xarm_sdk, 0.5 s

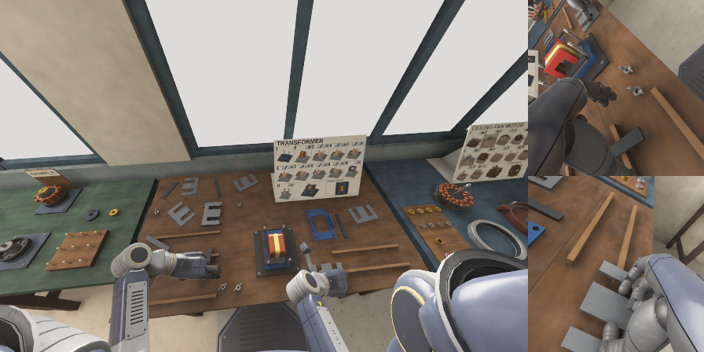R 228 -260 807, 22 -14 -97, -6 -99 13, 22, tips 16 21 106, 17 73 108, 6 44 74, -10 40 66, -22 39 60. L 269 194 859, 12 -1 -99, 9 100 0, 96, tips 15 12 123, 23 -106 124, 6 -106 125, -10 -40 66, -21 -39 60. Base. Camera 108 -7 1540, 65 -7 -76, -10 -99 0
right.set_servo_cartesian([227.8, -259.8, 806.7, 172.6, -12.9, -2.0])
right.set_gripper_position(198)
right.move_thumb(16.4, 20.8, 106.4)
right.move_index(16.7, 72.7, 107.7)
right.move_middle(6.2, 43.6, 74.3)
right.move_ring(-9.8, 40.1, 66.4)
right.move_little(-21.5, 38.9, 59.9)
left.set_servo_cartesian([268.6, 193.8, 859.4, -179.8, 6.8, 174.9])
left.set_gripper_position(850)
left.move_thumb(14.8, 12.4, 122.9)
left.move_index(23.2, -105.5, 123.9)
left.move_middle(6.4, -106.1, 125.2)
left.move_ring(-9.9, -40.1, 65.9)
left.move_little(-21.2, -38.6, 59.8)
base.move(0.0, 0.0, 0.0)

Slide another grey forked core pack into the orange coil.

right.set_servo_cartesian([228.1, -259.3, 805.6, 172.7, -12.8, -2.0])
right.set_gripper_position(44)
right.move_thumb(17.1, 30.7, 104.1)
right.move_index(17.8, 62.7, 104.2)
right.move_middle(6.1, 43.6, 71.8)
right.move_ring(-9.8, 40.1, 63.4)
right.move_little(-20.5, 38.9, 57.9)
left.set_servo_cartesian([268.9, 193.5, 859.5, -179.9, 6.7, 174.9])
left.set_gripper_position(848)
left.move_thumb(14.8, 12.5, 123.1)
left.move_index(22.6, -105.2, 124.7)
left.move_middle(6.8, -106.1, 125.3)
left.move_ring(-10.0, -40.1, 65.9)
left.move_little(-21.1, -38.6, 59.9)
base.move(0.1, 0.0, 0.0)
